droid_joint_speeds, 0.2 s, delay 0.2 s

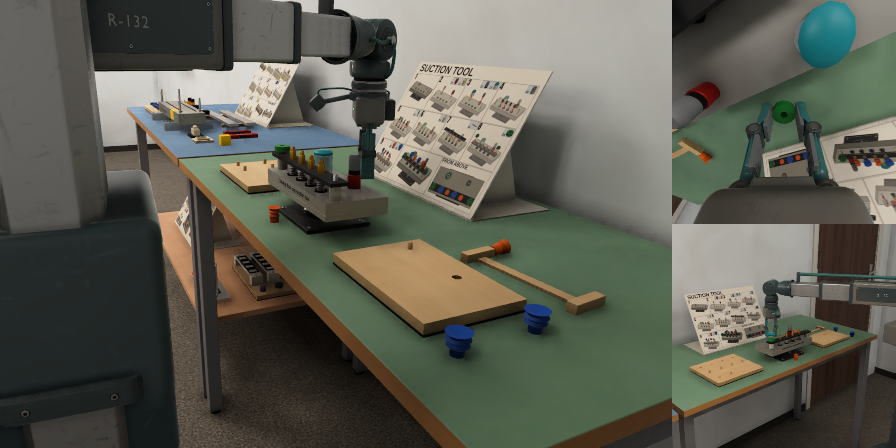R joints 57 89 114 114 0 -89 -130, 425 -576 884, 0 0 -100, 96 -29 0, 29. Torso joints 638. Base. Camera -490 -168 1109, 89 -34 -32, -35 -94 2

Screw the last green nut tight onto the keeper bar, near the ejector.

[0.09, 0.19, -0.080, -0.080, 0.00, -0.18, -0.46, 0.82, 0.000, 0.000, 0.000, 0.00]
